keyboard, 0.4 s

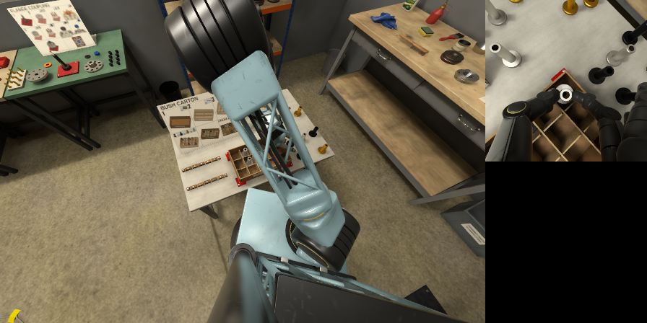R 187 796 520, 23 88 41, 92 -6 -40, 18, tips 0 -23 175, 30 124 158, 0 19 178, -30 121 159. Base. Head 13 65. Camera 887, 0 90 43, 100 0 0

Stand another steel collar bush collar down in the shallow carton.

> a1 f2 x15
